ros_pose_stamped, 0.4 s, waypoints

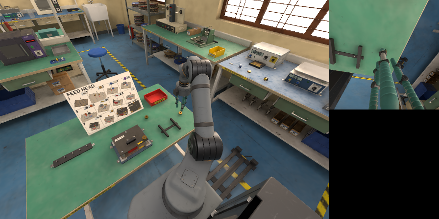R 490 -374 74, 0 1 -100, 86 -50 -1, 42. Base. Camera 5 121 761, 56 -40 -72, -58 -81 0
pose: {position: {x: 0.4898, y: -0.3737, z: 0.0742}, orientation: {x: -0.867, y: -0.498, z: -0.001, w: 0.006}}
gripper: {position: 0.0421}
base: {forward: 0.0000, left: 0.0000, turn_left: 0.000}

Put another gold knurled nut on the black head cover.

pose: {position: {x: 0.4923, y: -0.3804, z: 0.0702}, orientation: {x: -0.866, y: -0.500, z: -0.001, w: 0.001}}
gripper: {position: 0.0434}
base: {forward: 0.0000, left: 0.0006, turn_left: 0.000}
